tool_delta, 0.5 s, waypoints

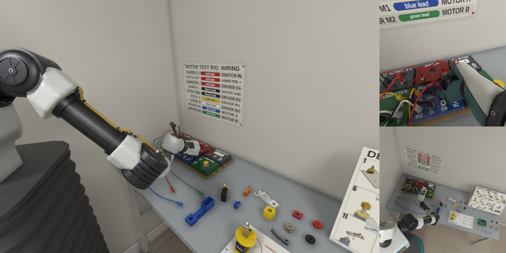R -32 522 856, -15 76 64, 98 1 22, 1, tips 15 34 124, 16 57 125, 6 43 74, -10 41 66, -21 39 59. Base. Camera 580, -3 41 91, 100 7 0

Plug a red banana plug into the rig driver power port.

R491499508500500500499t504530487i506471485m500500495r500500495l502500495 B500500500
